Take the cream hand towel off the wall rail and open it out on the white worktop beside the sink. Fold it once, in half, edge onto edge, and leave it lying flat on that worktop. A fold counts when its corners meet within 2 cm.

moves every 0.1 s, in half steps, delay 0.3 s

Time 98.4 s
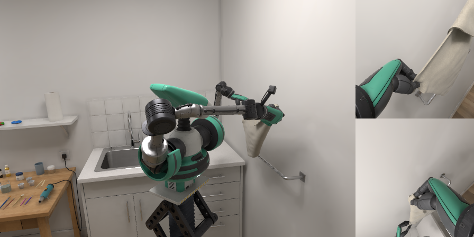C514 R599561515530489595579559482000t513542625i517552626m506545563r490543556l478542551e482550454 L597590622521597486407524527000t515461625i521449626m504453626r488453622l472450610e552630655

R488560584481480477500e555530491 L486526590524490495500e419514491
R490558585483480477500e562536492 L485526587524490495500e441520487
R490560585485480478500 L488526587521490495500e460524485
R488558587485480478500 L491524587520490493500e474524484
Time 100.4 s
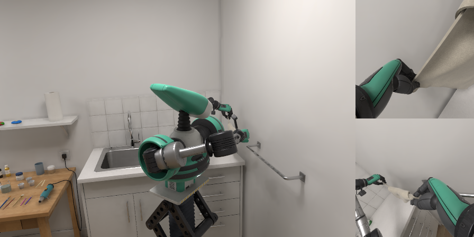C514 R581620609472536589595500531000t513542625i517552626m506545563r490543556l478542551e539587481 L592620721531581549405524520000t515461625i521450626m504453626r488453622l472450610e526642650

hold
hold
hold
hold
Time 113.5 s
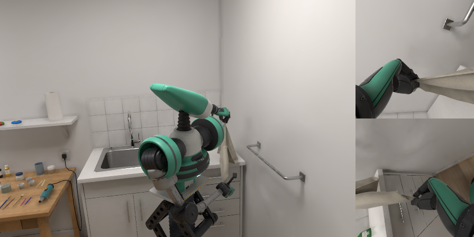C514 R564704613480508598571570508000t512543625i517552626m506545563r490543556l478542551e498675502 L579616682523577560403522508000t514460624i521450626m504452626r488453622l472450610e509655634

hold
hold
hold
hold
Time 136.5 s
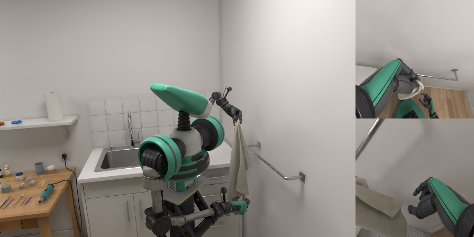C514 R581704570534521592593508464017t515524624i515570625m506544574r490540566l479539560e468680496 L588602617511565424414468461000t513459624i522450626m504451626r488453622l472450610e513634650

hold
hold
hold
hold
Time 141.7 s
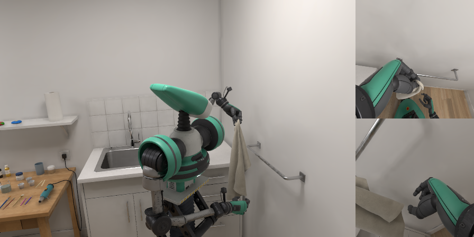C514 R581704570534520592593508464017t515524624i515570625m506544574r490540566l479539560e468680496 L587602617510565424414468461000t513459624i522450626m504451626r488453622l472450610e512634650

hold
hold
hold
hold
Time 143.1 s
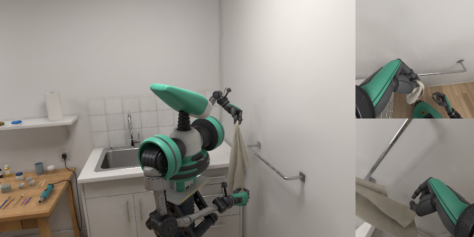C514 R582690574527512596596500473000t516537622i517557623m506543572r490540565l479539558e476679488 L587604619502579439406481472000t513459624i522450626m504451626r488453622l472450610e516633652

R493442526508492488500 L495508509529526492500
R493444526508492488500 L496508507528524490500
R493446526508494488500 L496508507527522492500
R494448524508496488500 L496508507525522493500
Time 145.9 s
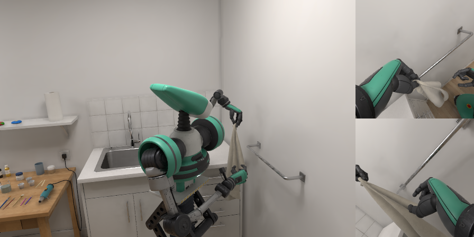C514 R580662586514494599597482485014t515526625i515566625m506544574r490540566l479539560e489677485 L585609625499599483400500508000t513459624i522450626m504451626r488453622l472450610e521634653

hold
hold
hold
hold
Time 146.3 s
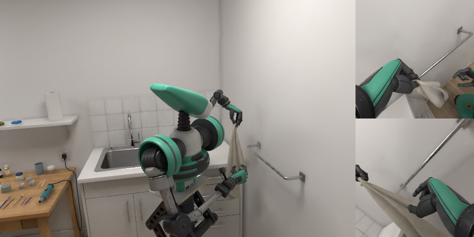C514 R580662586514494599597482485014t515526625i515566625m506544574r490540566l479539560e489677485 L585609625499599483400500508000t513459624i522450626m504451626r488453622l472450610e521634653

hold
hold
hold
hold
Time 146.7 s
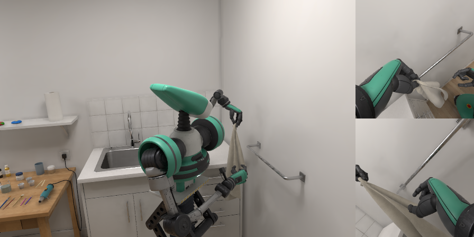C514 R580662586514494599597482485014t515526625i515566625m506544574r490540566l479539560e489677485 L585609625499599483400500508000t513459624i522450626m504451626r488453622l472450610e521634653

hold
hold
hold
hold
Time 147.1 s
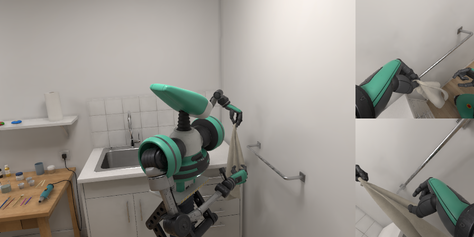C514 R580662586514494599597482485014t515526625i515566625m506544574r490540566l479539560e489677485 L585609625499599483400500508000t513459624i522450626m504451626r488453622l472450610e521634653

hold
hold
hold
hold
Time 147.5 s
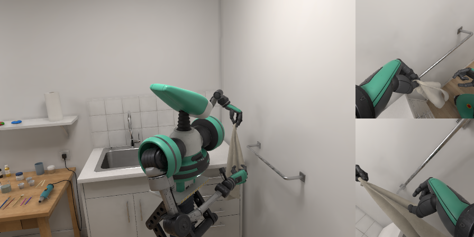C514 R580662586514494599597482485014t515526625i515566625m506544574r490540566l479539560e489677485 L585609625499599483400500508000t513459624i522450626m504451626r488453622l472450610e521634653

hold
hold
hold
hold
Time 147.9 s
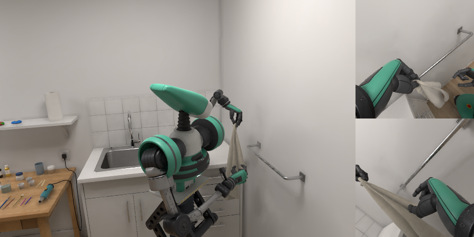C514 R580662586514494599597482485014t515526625i515566625m506544574r490540566l479539560e489677485 L585609625499599483400500508000t513459624i522450626m504451626r488453622l472450610e521634653

hold
hold
hold
hold
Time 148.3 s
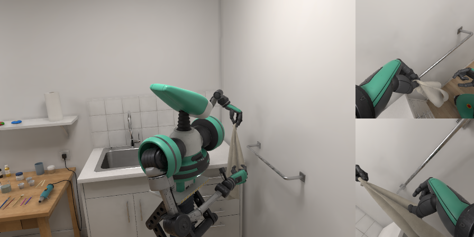C514 R580662586514494599597482485014t515526625i515566625m506544574r490540566l479539560e489677485 L585609625499599483400500508000t513459624i522450626m504451626r488453622l472450610e521634653

hold
hold
hold
hold
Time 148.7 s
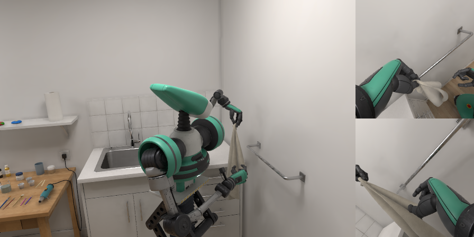C514 R580662586514494599597482485014t515526625i515566625m506544574r490540566l479539560e489677485 L585609625499599483400500508000t513459624i522450626m504451626r488453622l472450610e521634653

hold
hold
hold
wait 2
Re505496494
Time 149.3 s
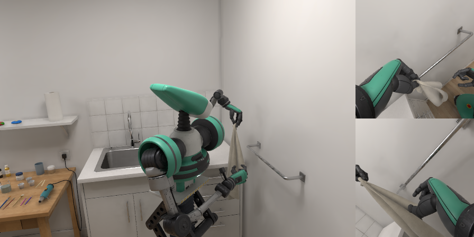C514 R580662586514494599597482485014t515526625i515566625m506544574r490540566l479539560e489677485 L585609625499599483400500508000t513459624i522450626m504451626r488453622l472450610e521634653

hold
Re509496490
Re515494487
Re520490481
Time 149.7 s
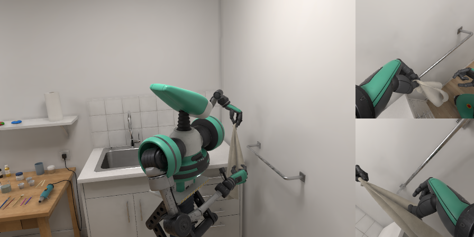C514 R580662586514494599597482485014t515526625i515566625m506544574r490540566l479539560e489676485 L585609625499599483400500508000t513459624i522450626m504451626r488453622l472450610e521634653

Re531482472
Re545472463
R500498500i499501500e552466461 L501500499
R499492507499500499500e543472477 L503500497
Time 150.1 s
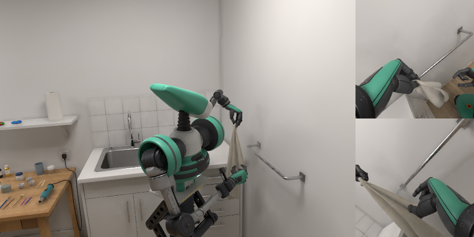C514 R580662586514494599597482485014t515526625i515566625m506544574r490540566l479539560e492675482 L585609625499599483400500508000t513459624i522450626m504451626r488453622l472450610e521634653

R499484516i500501500e529484494 L503502494499500499500
R499468531496502496500e544476502 L502504489497502500500
R496452545495502493500e585444496 L505506483494502500500
R497446551493504493500e615410496 L508506480494502500500
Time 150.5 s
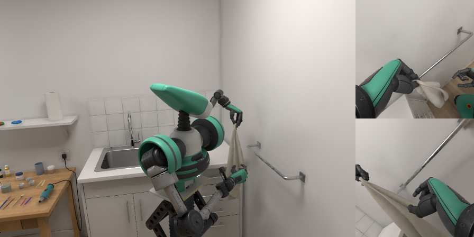C514 R580661586515494599597482484014t515526625i515567625m506544574r490540566l479539560e501669475 L585609625499599483400500508000t513459624i522450626m504451626r488453622l472450610e521634653

R499450551493504493500e614398509 L508506480494502500500
R502462548494502495500e586414525 L506504484
R503470544496502496500e557440533 L504504487497502500500
R509480538e533466535
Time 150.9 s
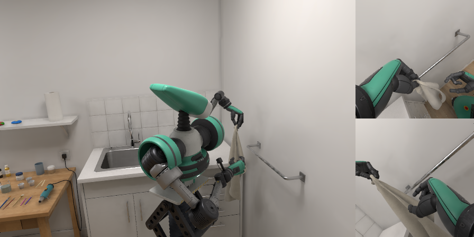C514 R580651596517497599596477483014t515526625i515567625m506544574r490540566l479539560e517658475 L586610621499598480400500509000t513459624i522450626m504451626r488453622l472450610e522635653

R513490533e518488533
R518496530e508500532 L500498500
R518496528
R514494521
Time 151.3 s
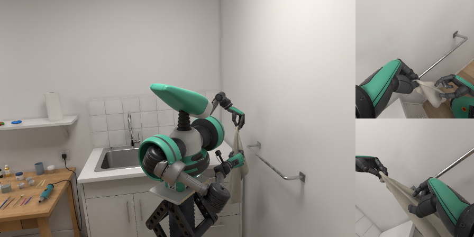C514 R581646605518499598595474482014t515526625i515567625m506544574r490540566l479539560e531645481 L587611619498598478400500510000t514459624i522450626m504451626r488453622l472450610e522635652

R506498514
R503500506
hold
R500498500
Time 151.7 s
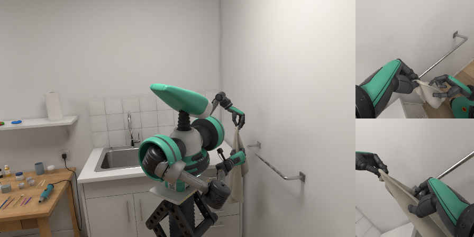C514 R585645610518499598595474483014t515526625i515567625m506544574r490540566l479539560e532645487 L588611619498598478400500510000t514459624i522450626m504451626r488453622l472450610e522635653

hold
hold
R500500500
hold
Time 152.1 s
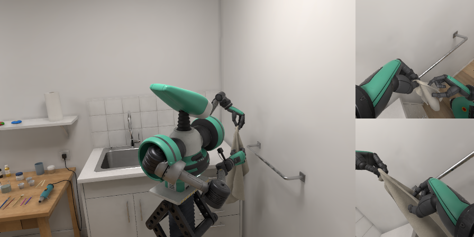C514 R585645611518499598595474482014t515526625i515567625m506544574r490540566l479539560e532645488 L587611619498598478400500510000t514459624i522450626m504451626r488453622l472450610e522635653

hold
hold
hold
hold
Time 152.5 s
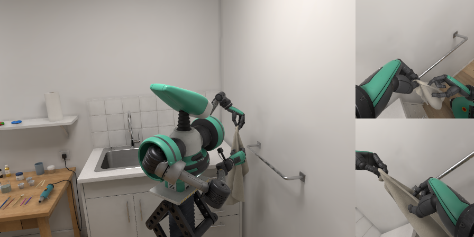C514 R585645611518499598595474482014t515526625i515567625m506544574r490540566l479539560e532645488 L587611619498598478400500510000t514459624i522450626m504451626r488453622l472450610e522635653

hold
hold
hold
hold
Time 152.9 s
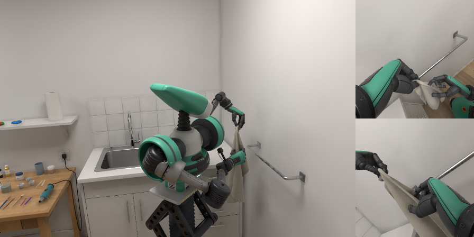C514 R585645611518499598595474482014t515526625i515567625m506544574r490540566l479539560e532645488 L587611619498598478400500510000t514459624i522450626m504451626r488453622l472450610e522635653

hold
hold
hold
hold
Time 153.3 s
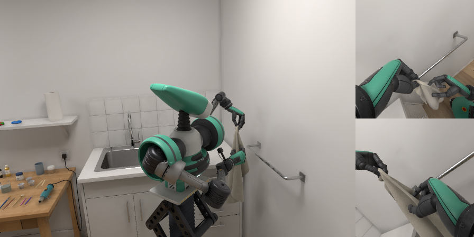C514 R585645611518499598595474482014t515526625i515567625m506544574r490540566l479539560e532645488 L587611619498598478400500510000t514459624i522450626m504451626r488453622l472450610e522635653

hold
hold
hold
hold
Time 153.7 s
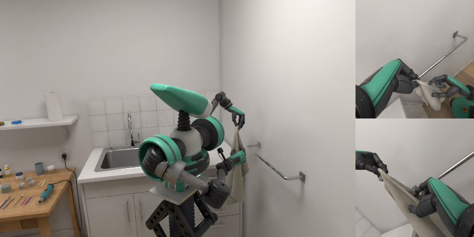C514 R585645611518499598595474482014t515526625i515567625m506544574r490540566l479539560e532645488 L587611619498598478400500510000t514459624i522450626m504451626r488453622l472450610e522635653

hold
hold
hold
hold
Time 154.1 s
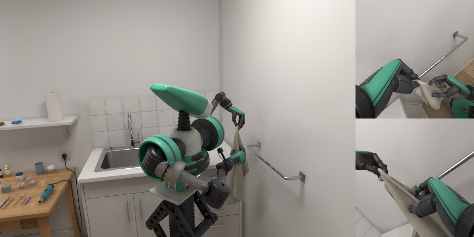C514 R585645611518499598595474482014t515526625i515567625m506544574r490540566l479539560e532645488 L587611619498598478400500510000t514459624i522450626m504451626r488453622l472450610e522635653

hold
hold
hold
hold
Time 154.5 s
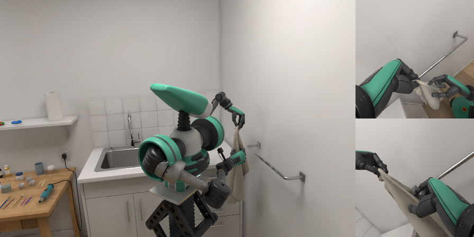C514 R585645611518499598595474482014t515526625i515567625m506544574r490540566l479539560e532645488 L587611619498598478400500510000t514459624i522450626m504451626r488453622l472450610e522635653

hold
hold
hold
hold
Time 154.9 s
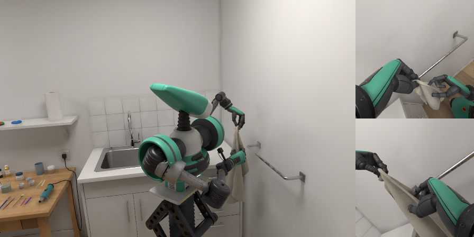C514 R585645611518499598595474482014t515526625i515567625m506544574r490540566l479539560e532645488 L587611619498598478400500510000t514459624i522450626m504451626r488453622l472450610e522635653

hold
hold
hold
hold
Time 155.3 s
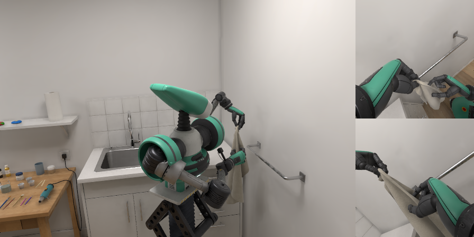C514 R585645611518499598595474482014t515526625i515567625m506544574r490540566l479539560e532645488 L587611619498598478400500510000t514459624i522450626m504451626r488453622l472450610e522635653

hold
hold
hold
hold
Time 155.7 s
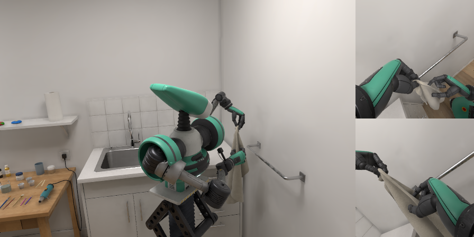C514 R585645611518499598595474482014t515526625i515567625m506544574r490540566l479539560e532645488 L587611619498598478400500510000t514459624i522450626m504451626r488453622l472450610e522635653

hold
hold
hold
hold
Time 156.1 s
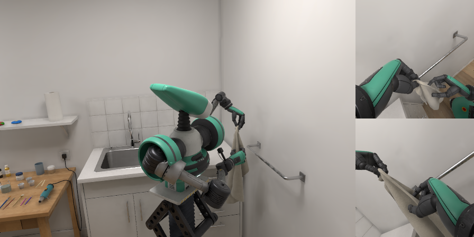C514 R585645611518499598595474482014t515526625i515567625m506544574r490540566l479539560e532645488 L587611619498598478400500510000t514459624i522450626m504451626r488453622l472450610e522635653

hold
hold
hold
hold
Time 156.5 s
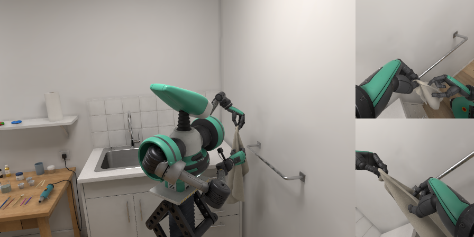C514 R585645611518499598595474482014t515526625i515567625m506544574r490540566l479539560e532645488 L587611619498598478400500510000t514459624i522450626m504451626r488453622l472450610e522635653

hold
hold
hold
hold
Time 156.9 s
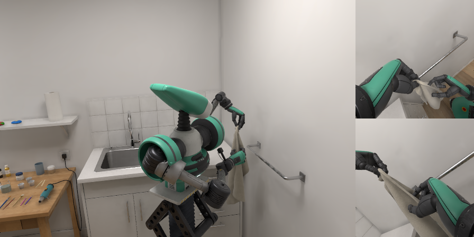C514 R585645611518499598595474482014t515526625i515567625m506544574r490540566l479539560e532645488 L587611619498598478400500510000t514459624i522450626m504451626r488453622l472450610e522635653

hold
hold
hold
hold
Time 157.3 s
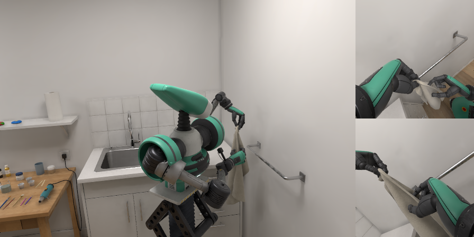C514 R585645611518499598595474482014t515526625i515567625m506544574r490540566l479539560e532645488 L587611619498598478400500510000t514459624i522450626m504451626r488453622l472450610e522635653

hold
hold
hold
hold
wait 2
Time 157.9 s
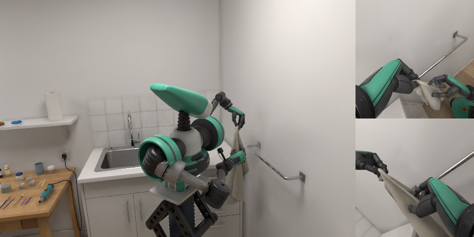C514 R585645611518499598595474482014t515526625i515567625m506544574r490540566l479539560e532645488 L587611619498598478400500510000t514459624i522450626m504451626r488453622l472450610e522635653

hold
hold
hold
hold
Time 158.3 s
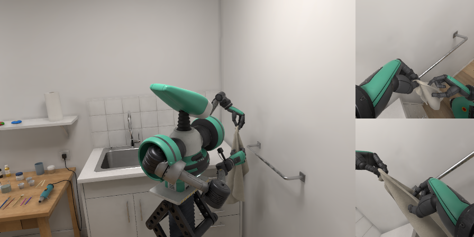C514 R585645611518499598595474482014t515526625i515567625m506544574r490540566l479539560e532645488 L587611619498598478400500510000t514459624i522450626m504451626r488453622l472450610e522635653

hold
hold
hold
hold
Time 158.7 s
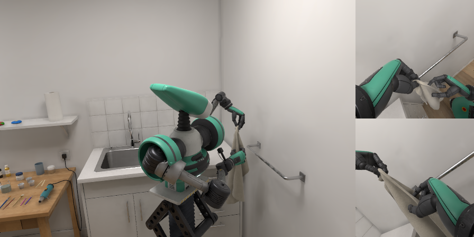C514 R585645611518499598595474482014t515526625i515567625m506544574r490540566l479539560e532645488 L587611619498598478400500510000t514459624i522450626m504451626r488453622l472450610e522635653

hold
hold
hold
hold
